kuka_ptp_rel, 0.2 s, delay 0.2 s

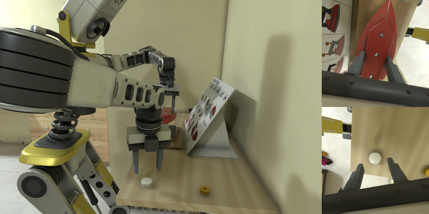R joints 107 65 -120 136 -91 70 -40, 298 -212 61, -3 10 -99, 95 30 0, 55. L joints 109 49 -106 125 -81 82 -22, 352 166 128, 0 -1 -100, -100 8 0, 47. Torso joints 379. Base. Camera 340 -710 363, -2 97 -24, 100 2 2

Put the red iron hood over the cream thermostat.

L: PTP_REL {A1 -2.00, A2 -0.16, A3 -1.11, A4 0.15, A5 -2.58, A6 -1.53, A7 0.50}
L: GRIP(37.5)
